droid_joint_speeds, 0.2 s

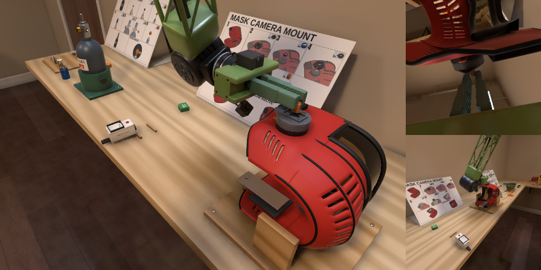R joints 0 51 102 -67 101 -25, 772 -214 264, -43 -90 0, 90 -43 -1, 10. Torso joints 655. Camera 382 -217 462, 74 32 -59, 40 -92 1

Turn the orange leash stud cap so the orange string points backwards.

[0.00, 0.00, 0.00, 0.00, 0.00, 0.00, 1.00, 0.000]
